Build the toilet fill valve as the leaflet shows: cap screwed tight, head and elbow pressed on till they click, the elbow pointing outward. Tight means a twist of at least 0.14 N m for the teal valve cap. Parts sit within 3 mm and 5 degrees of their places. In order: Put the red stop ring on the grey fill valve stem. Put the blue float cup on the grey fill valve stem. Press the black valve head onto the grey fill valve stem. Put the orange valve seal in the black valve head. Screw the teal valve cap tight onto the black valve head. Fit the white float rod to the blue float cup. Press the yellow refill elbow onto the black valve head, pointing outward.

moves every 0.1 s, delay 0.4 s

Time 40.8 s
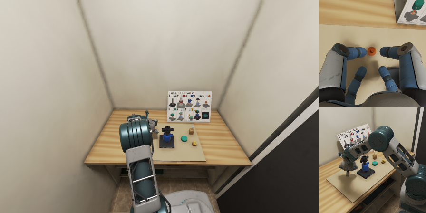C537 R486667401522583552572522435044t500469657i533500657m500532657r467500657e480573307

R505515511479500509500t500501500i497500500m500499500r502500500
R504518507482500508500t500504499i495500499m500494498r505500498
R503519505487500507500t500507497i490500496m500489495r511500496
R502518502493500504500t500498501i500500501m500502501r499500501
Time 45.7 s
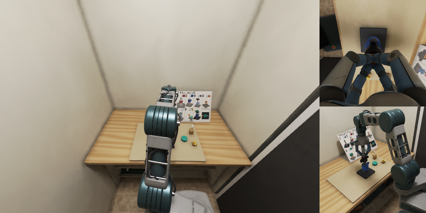C537 R514638379500600500570500572006t500490658i512500657m500515658r487500657e502559309

hold
Rt500512493i483501490r517501490
hold
hold
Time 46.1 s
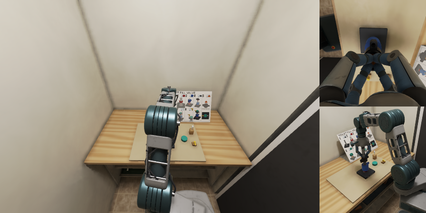C537 R514640379500600500570500572006t500490658i512500657m500515658r487500657e502559309

Rt500507496i490501494m500488494r511501494
Rt500501499i498500499m500498499r502500499
Rt500498500i502500500m500502500r498500500
Rt500496500i504500500m500504500r496500500
Rt500491500i508500500m500508500r492500500
Rt500488500i511500500m500511500r489500500
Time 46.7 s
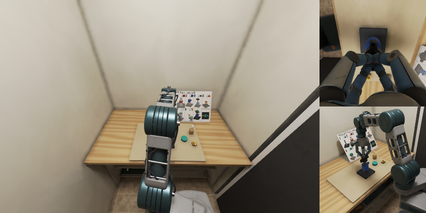C537 R514640379500600500570500572007t500489658i513500657m500515658r487500657e502559309

Rt500489500i506500500m500511500r494500500
Rt500496500m500509500r498500500
Rm500499500
Rt500502500m500495500
hold
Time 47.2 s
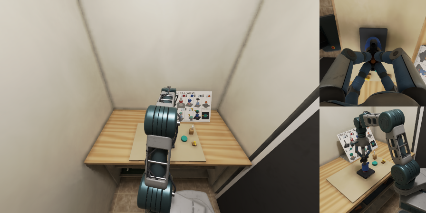C537 R514640379500600500570500572021t500481658i520500657m500521658r480500657e502559309

hold
hold
R500486500501499500500t500490500i510500500m500509500r490500500
R503471499502496500500t500478500i522500500m500521500r478500500
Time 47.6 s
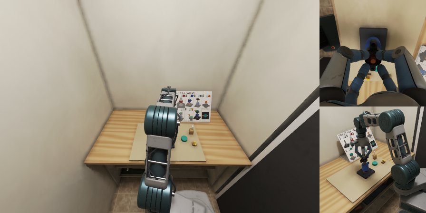C537 R514640379500600500570500572030t500477658i523500657m500526658r477500657e502559309

R517467495507488499500t500479500i522500500m500522500r478500500
R533474491512479498500i515500500
R544489487515472496500
R549506486516469494500
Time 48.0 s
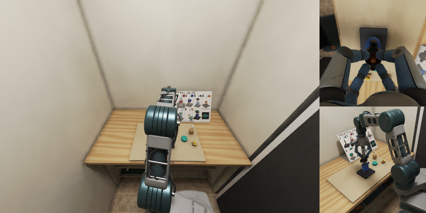C537 R514638379500600500569500572029t500476658i524500657m500524658r476500657e502559308

R545523489517468491500
R538535492517469489500
R529543495517470487500
R523549497517471486500
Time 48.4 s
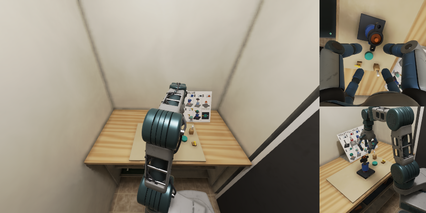C537 R526628376501599516546485587071t500455658i545500657m500545658r455500657e503555297

R518552498515474485500e523509507
R515551500514478485500
R510543500509486489500
R508533501504494494500
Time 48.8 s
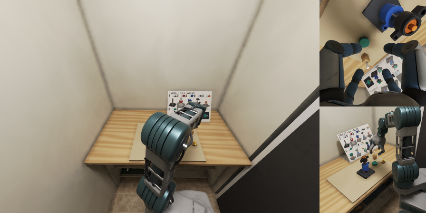C537 R543641373501591541498459591072t500455658i545500657m500546658r454500657e505554292

R503519500501498498500
hold
hold
hold
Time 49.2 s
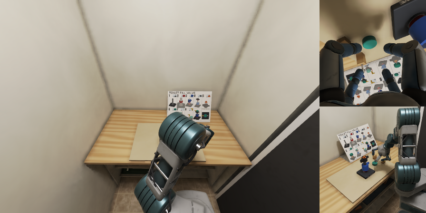C537 R549661373502581559462446575072t500455658i545500657m500546658r454500657e516558297

R501501507496500500500
R501502514491500500500
R501504518485500501500
R501504519481500501500
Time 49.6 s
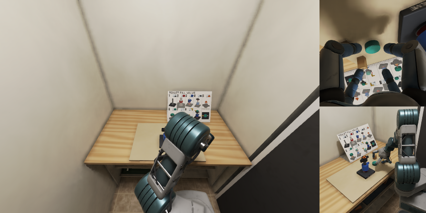C537 R550666373502580560459446574072t500455658i545500657m500546658r454500657e519560299

R501506519479500501500
R500509518478500500500
R500512514478500500500
R500515510480500501500
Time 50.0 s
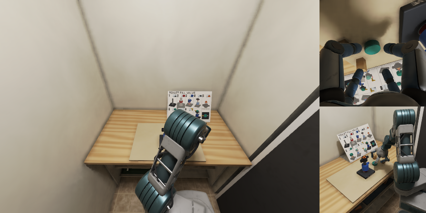C537 R550667378502587549459456580072t500455658i545500657m500546658r454500657e519561304

R501518506483500501500
R501520503488500500500
R500517501494500500500
R500513500
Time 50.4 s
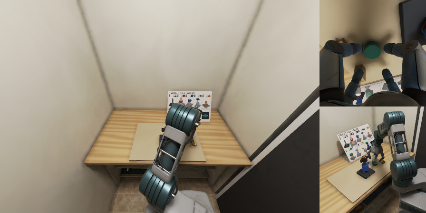C537 R551671384501598519460483590072t500455658i545500657m500546658r454500657e521566320

R500507500
hold
hold
hold
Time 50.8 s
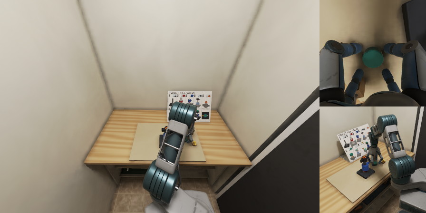C537 R551679385500600500460500592072t500455658i545500657m500546658r454500657e524572332

Rt500505500i495500500m500495500r505500500
hold
Rt500505500i495500500m500495500r505500500
Rt500505500i495500500m500495500r505500500
Rt500505500i495500500m500495500r505500500
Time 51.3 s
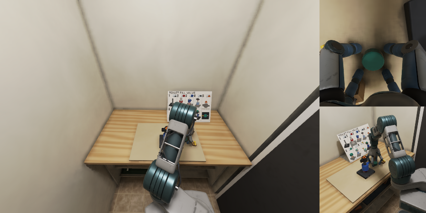C537 R551681385500600500460499592072t500455658i545500657m500546658r454500657e524573333

Rt500505500i495500500m500495500r505500500
Rt500505500i495500500m500495500r505500500
Rt500505500i495500500m500495500r505500500
Rt500505500i495500500m500495500r505500500
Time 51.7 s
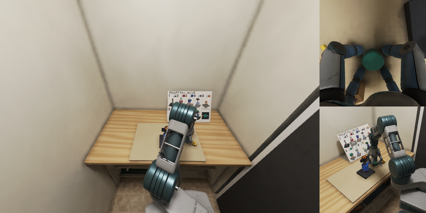C537 R551681385500600501460499592061t500461658i540500657m500541658r460500657e524573333

Rt500506500i495500500m500495500r505500500
R500499500t500502499i498500499m500498499r501500499
R500493500t500510496i485500494m500484494r515500494
R500484500t500519491i471500486m500470486r528500487
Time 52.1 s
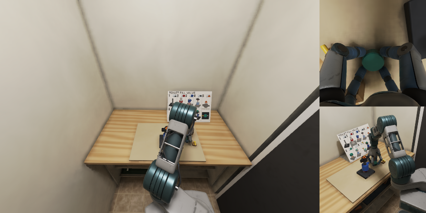C537 R551681385500600501460499592049t500467658i534500657m500535658r465500657e524573333

R500472500t500525487i463500479m500462479r536500480
R500461500i464500480r535500481
R499451500499497500500
R499446500499491500500t500523489
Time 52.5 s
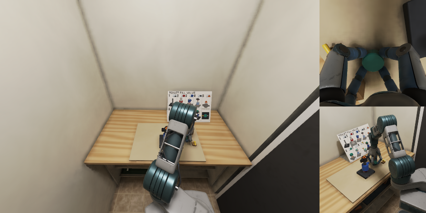C537 R551679385500600500460499592045t500469658i532500657m500533658r468500657e524573332

R498448500499477500500
R497453500499462500500e493492489
R494459500499454500500
R491463499499451500500
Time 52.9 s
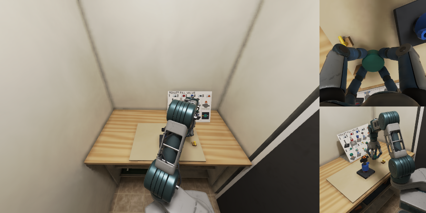C537 R551663385500600501458500591042t500470656i531500657m500532657r469500657e521567327

R487465498499451500500
R482469497499451501500
R474478496500451501500
R468488495500452500500
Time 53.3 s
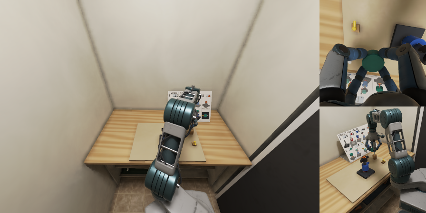C537 R548641385500600500415500553042t500470656i531500657m500532657r469500657e518562322

R464498494499452500500
R463505494499452500500
R463511493499455501500e483500489
R462513493500460501500
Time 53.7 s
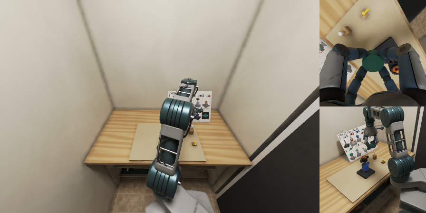C537 R539629384500600500402500483042t500470656i531500657m500532657r469500657e514558317

R466513494500473500500
R474511495500488500500
R486506497500497500500
R495501499500499500500
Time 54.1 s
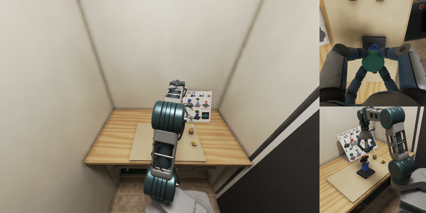C537 R523632381500600499435499424042t500470656i531500657m500532657r469500657e507557312

hold
hold
hold
R501502500
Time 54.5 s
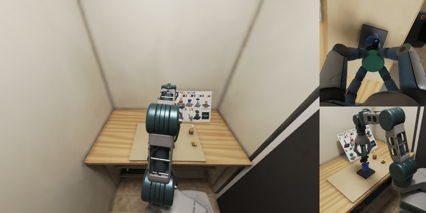C537 R514636379501600499450499413042t500470656i531500657m500532657r469500657e503557310

R501505500
R501506501
R501505501
R501505500
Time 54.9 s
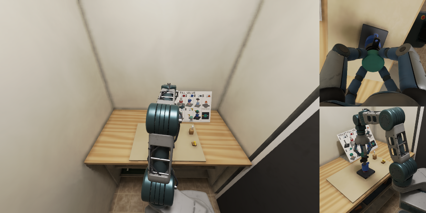C537 R514636379500600499450499413042t500470656i531500657m500532657r469500657e503557310

R501506500
R500505500
R500504500
R500503500
